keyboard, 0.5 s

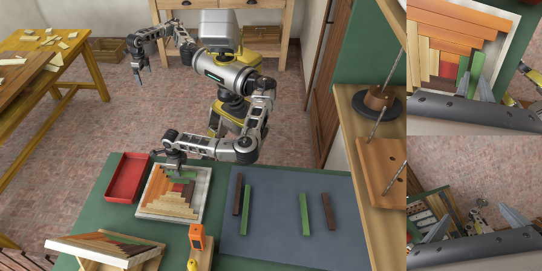R -393 874 1299, 0 100 0, 27 0 96, 110. L -188 990 739, 0 100 1, 18 -1 98, 21. Base. Camera 1049, -6 72 69, 100 8 0

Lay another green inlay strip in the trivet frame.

L> a1 f10 s2 k1 x9
